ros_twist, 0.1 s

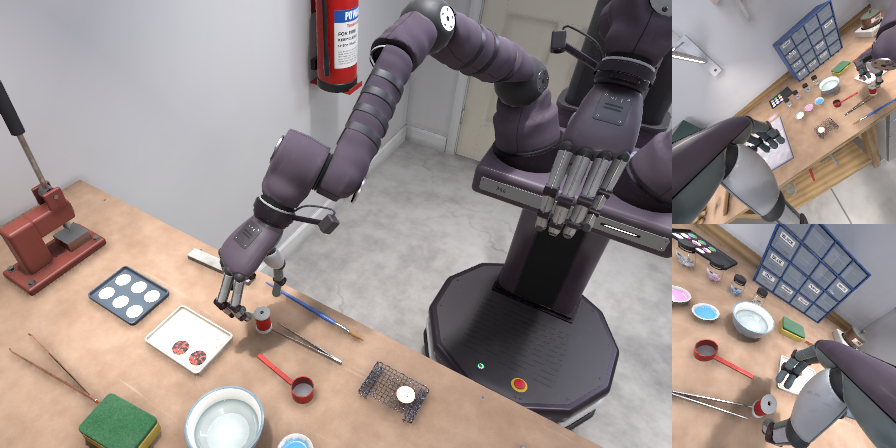R 799 -370 74, 0 0 -100, 97 -26 0, 49, tips 15 10 140, 24 74 141, 6 74 140, -9 32 71, -22 32 63. L 564 -8 295, 0 0 -100, -100 0 0, 114, tips 15 24 137, 21 -109 141, 4 -109 141, -13 -110 136, -28 -111 118. Camera 1172 20 719, -62 -40 -67, -54 84 0

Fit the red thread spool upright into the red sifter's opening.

right_twist: {linear: {x: -0.003, y: 0.001, z: -0.055}, angular: {x: 0.00, y: 0.00, z: 0.00}}
right_gripper: {position: 0.050}
right_thumb: {thumb_x: 0.000, thumb_y: 0.000, thumb_z: 0.000}
right_index: {index_x: 0.000, index_y: 0.000, index_z: 0.000}
right_middle: {middle_x: 0.000, middle_y: 0.000, middle_z: 0.000}
right_ring: {ring_x: 0.000, ring_y: 0.000, ring_z: 0.000}
right_little: {little_x: 0.000, little_y: 0.000, little_z: 0.000}
left_twist: {linear: {x: 0.000, y: 0.000, z: 0.000}, angular: {x: 0.00, y: 0.00, z: 0.00}}
left_gripper: {position: 0.114}
left_thumb: {thumb_x: 0.000, thumb_y: 0.000, thumb_z: 0.000}
left_index: {index_x: 0.000, index_y: 0.000, index_z: 0.000}
left_middle: {middle_x: 0.000, middle_y: 0.000, middle_z: 0.000}
left_ring: {ring_x: 0.000, ring_y: 0.000, ring_z: 0.000}
left_little: {little_x: 0.000, little_y: 0.000, little_z: 0.000}
